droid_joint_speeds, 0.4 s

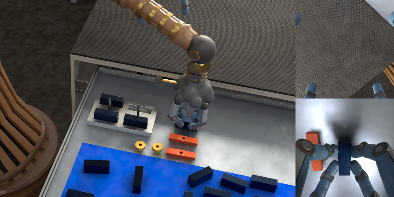R joints -27 80 99 43 90 76 110, 893 -153 38, 0 0 -100, 60 80 0, 31, tips 0 -27 177, 23 3 177, 2 24 177, -24 -3 177. L joints 33 113 -104 102 -70 73 -26, 671 94 276, 0 0 -100, 0 -100 0, 195, tips 0 110 179, 110 0 179, 0 -110 179, -110 0 179. Torso joints 428. Camera 1051 -1281 1147, -19 71 -68, 94 33 8

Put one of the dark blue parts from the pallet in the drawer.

[0.01, -0.01, 0.00, -0.03, 0.00, -0.01, 0.01, 0.92, 0.000, 0.000, 0.000, 0.000, 0.000, 0.000, 0.000, 0.000, 0.000, 0.000, 0.000, 0.000, 0.00, 0.00, 0.00, 0.00, 0.00, 0.00, 0.00, 0.00, 0.000, 0.000, 0.000, 0.000, 0.000, 0.000, 0.000, 0.000, 0.000, 0.000, 0.000, 0.000, 0.000]
